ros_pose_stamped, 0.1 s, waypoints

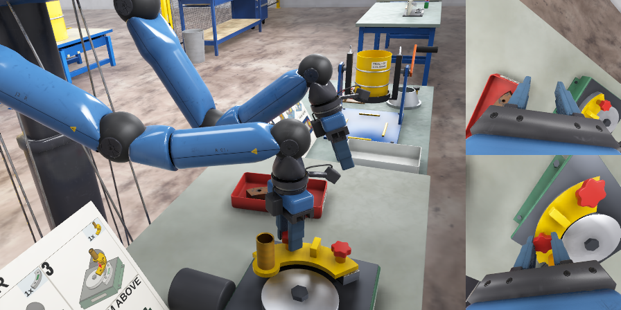R 595 133 119, 0 0 -100, 92 -39 0, 32. L 577 381 187, 32 10 -94, 64 -76 13, 50. Base. Camera 981 -409 657, -62 64 -46, 74 67 -7
right_pose: {position: {x: 0.5950, y: 0.1328, z: 0.1186}, orientation: {x: 0.832, y: 0.554, z: -0.001, w: 0.002}}
right_gripper: {position: 0.0318}
left_pose: {position: {x: 0.5772, y: 0.3813, z: 0.1875}, orientation: {x: 0.922, y: 0.347, z: 0.172, w: 0.008}}
left_gripper: {position: 0.0497}
base: {forward: 0.0000, left: 0.0000, turn_left: 0.000}

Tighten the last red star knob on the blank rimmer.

right_pose: {position: {x: 0.5946, y: 0.1340, z: 0.1185}, orientation: {x: 0.843, y: 0.538, z: -0.003, w: -0.002}}
right_gripper: {position: 0.0438}
left_pose: {position: {x: 0.5773, y: 0.3812, z: 0.1872}, orientation: {x: 0.922, y: 0.347, z: 0.172, w: 0.008}}
base: {forward: 0.0005, left: 0.0000, turn_left: -0.001}
